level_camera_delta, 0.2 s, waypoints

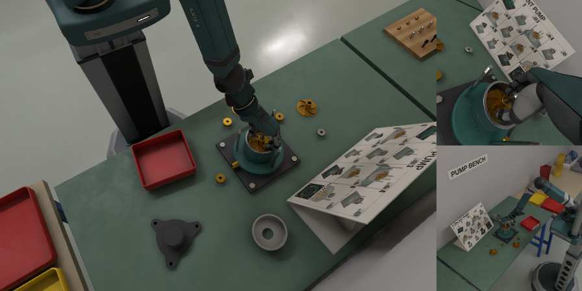R 131 726 390, 0 100 0, 82 -1 -57, 39, tips 15 20 125, 21 74 125, 4 73 125. Base. Camera 837, 0 89 45, 100 0 0

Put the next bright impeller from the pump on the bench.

R500501501500500501497t500507500i500495501m500495501 B500500499
